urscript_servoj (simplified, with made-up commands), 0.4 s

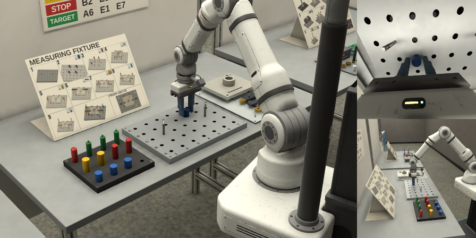R joints 27 40 100 0 40 -12, 552 -247 45, -1 0 -100, 26 97 0, 36. Torso joints 535. Camera -390 1185 949, 49 -72 -48, -83 -56 0
servoj([0.4663, 0.6941, 1.7504, 0.0007, 0.7042, -0.2074])
rq_move(172)
set_torso([0.535])

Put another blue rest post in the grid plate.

servoj([0.4026, 0.5532, 1.7977, 0.0004, 0.7953, -0.1435])
rq_move(165)
